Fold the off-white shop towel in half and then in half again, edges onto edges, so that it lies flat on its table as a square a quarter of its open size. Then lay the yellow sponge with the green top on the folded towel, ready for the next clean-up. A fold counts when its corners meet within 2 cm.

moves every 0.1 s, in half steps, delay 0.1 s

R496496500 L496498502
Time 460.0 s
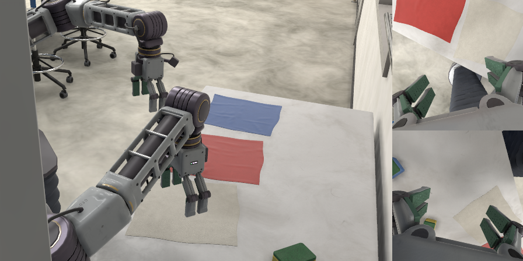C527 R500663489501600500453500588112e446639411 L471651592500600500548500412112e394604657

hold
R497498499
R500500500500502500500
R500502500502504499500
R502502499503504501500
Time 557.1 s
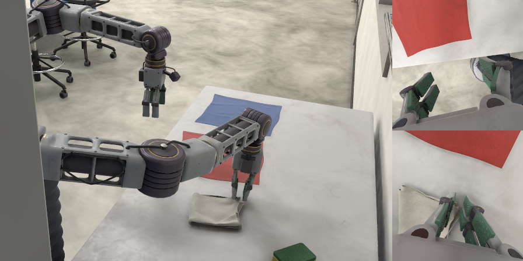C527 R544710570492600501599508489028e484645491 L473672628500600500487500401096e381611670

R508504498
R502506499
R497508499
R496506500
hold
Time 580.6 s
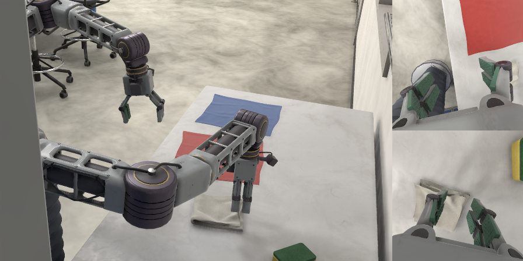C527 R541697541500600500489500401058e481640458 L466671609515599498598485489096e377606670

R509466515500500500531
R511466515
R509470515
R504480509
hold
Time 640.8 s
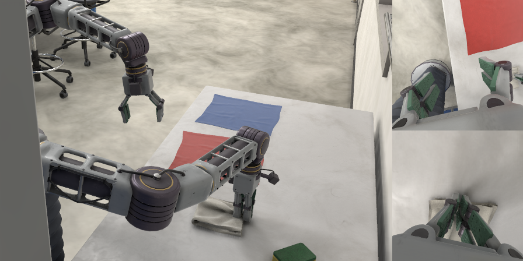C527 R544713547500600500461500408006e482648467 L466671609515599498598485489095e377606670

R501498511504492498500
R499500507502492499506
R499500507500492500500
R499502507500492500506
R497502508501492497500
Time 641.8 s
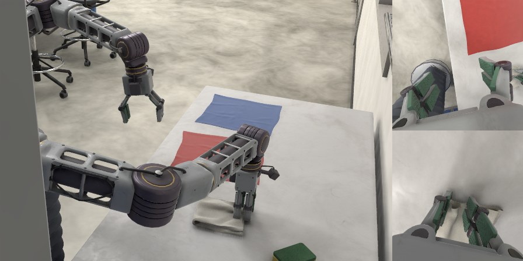C527 R545713551501600502474502404037e483648470 L466671609515599498598485489095e377606670

hold
hold
R497504499500500500505
R497504504500498500500
R498504505500496500504
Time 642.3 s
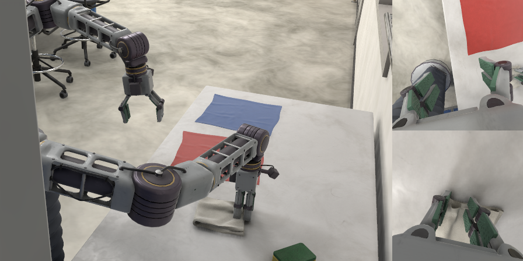C527 R545713552501600502477502403041e483648470 L466671609515599498598485489095e377606670

R497504508502496499500
R496504506502496499505
hold
R496504502500496500500
hold
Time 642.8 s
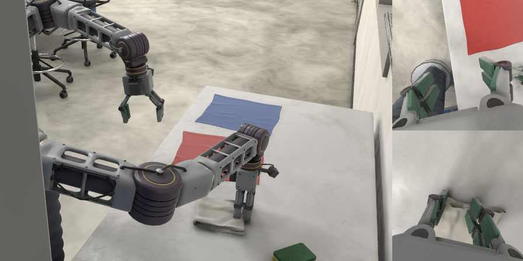C527 R545713553501600502480502402050e483648472 L466671609515599498598485489095e377606670

hold
hold
R499496503487500501500
R497492504475500503500
R497480504479500503500
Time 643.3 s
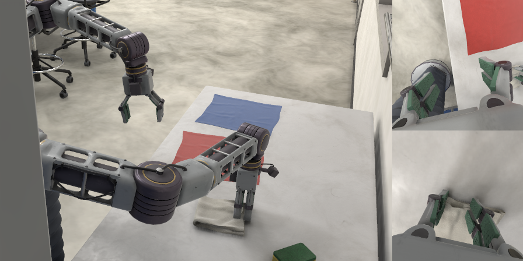C527 R545713553500600499481498402050e484648474 L466671608515599498598485489095e377606670

R496468497489500501508
R498456492497500499500
R501450488502500499527
R508450483506502499500
R509454482508502498527
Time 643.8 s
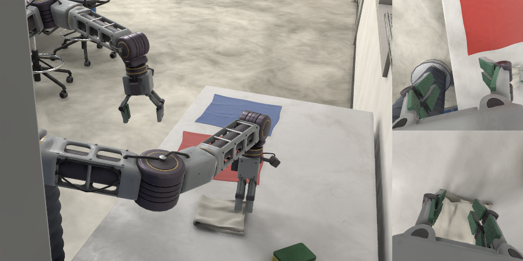C527 R545705552499599489481489402068e485644478 L466671609515599498598485489095e377606670

R510458484508502498500
R510462484508502498500
R505476491
R500490496
hold
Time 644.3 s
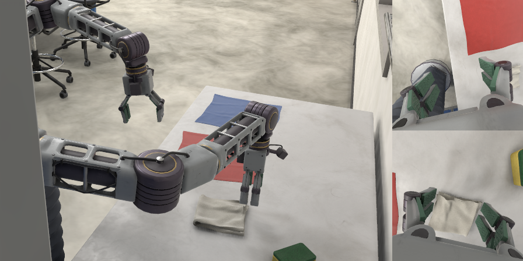C527 R548696548500600496479496402095e484641472 L466671609515599498598485489095e377606670

hold
R509492482500492500500
R523486460502482499500
R541480437502472499500
R551478425503464501500
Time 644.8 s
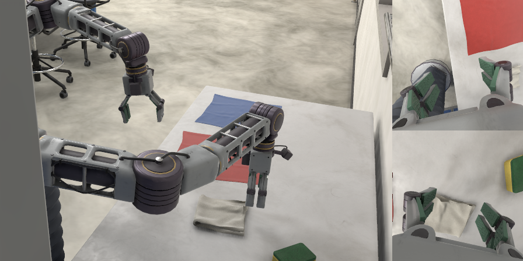C527 R552695543500600496488496401095e484641471 L466671609515599498598485489095e377606670

R561474414503458501500
R567472407503454501500
R568472404502454499500
R563474409502456499500
R554474422502462499500
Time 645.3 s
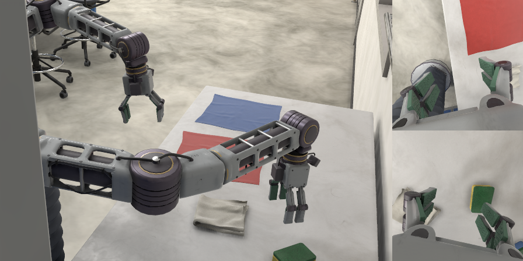C527 R569689520500600499527499404095e484637466 L466671608515599498598485489095e377606670

R543478436502470499500
R528484456501478497500
R518488472499486498500
R507492486
R498496496499498498500
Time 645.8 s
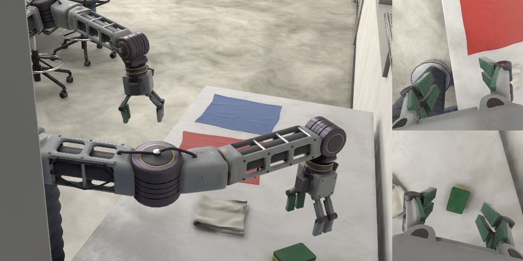C527 R579685506500600500547500412095e484634468 L466671608515599498598485489095e377606670

hold
hold
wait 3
R495496503
hold
hold
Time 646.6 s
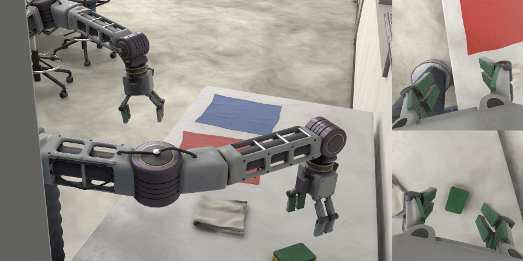C527 R579685506500600500547500412095e484634468 L466671609515599498598485489095e377606670

hold
R487516495
R482538489500502500496
R477556484
R477560484501502502496
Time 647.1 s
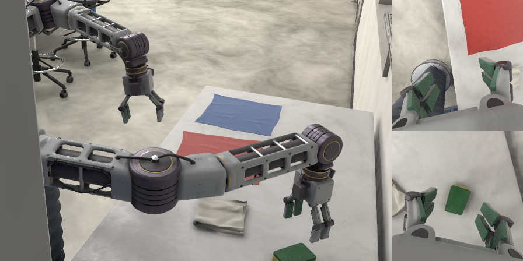C527 R577691505500600500546500411091e483636465 L466671609515599498598485489095e377606670

R479556488
R485548492
R490542498
R494542501
R496538500
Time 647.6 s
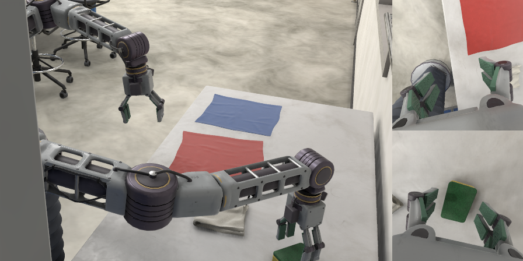C527 R574706502500600500546500411089e482642460 L466671609515599498598485489095e377606670

R496532500
R496518502
hold
hold
R496494500500500500462
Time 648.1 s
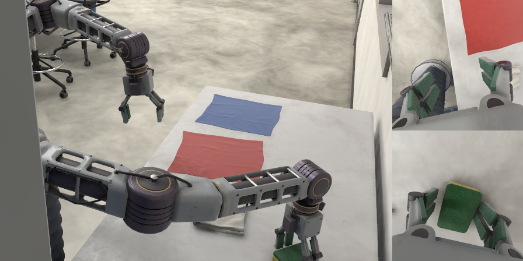C527 R574712502499600500546500411089e482645461 L466671608515599498598485489095e377606670

hold
hold
hold
hold
hold
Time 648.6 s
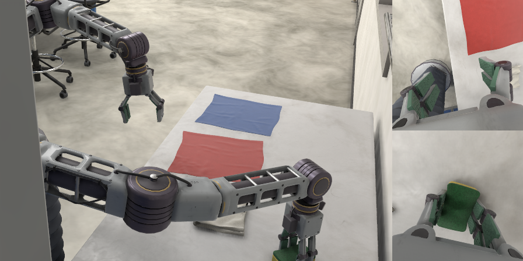C527 R574712502499600500546500411055e482645461 L466671609515599498598485489095e377606670

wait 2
R496472500
R496444502
R494420505499502498500
R484418512500504500500
R465430530500512500500
